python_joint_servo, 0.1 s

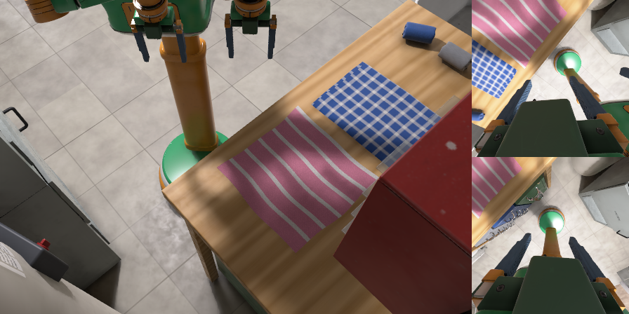R joints 116 0 -77 103 -62 95 -73, 225 39 1135, 0 0 -100, 0 -100 0, 80. L joints 15 119 18 131 -46 94 -137, 221 245 1149, 0 0 -100, 0 -100 0, 80. Torso joints 876. Camera 919 276 1906, -48 -6 -87, -6 100 -3
right.servo_j([2.026, -0.004, -1.349, 1.793, -1.078, 1.664, -1.269])
right.gripper.move(0.080)
left.servo_j([0.259, 2.085, 0.312, 2.283, -0.811, 1.638, -2.385])
left.gripper.move(0.080)
torso.move(0.876)

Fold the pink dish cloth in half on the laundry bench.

right.servo_j([2.026, -0.004, -1.349, 1.793, -1.076, 1.665, -1.269])
left.servo_j([0.259, 2.084, 0.311, 2.284, -0.811, 1.638, -2.384])
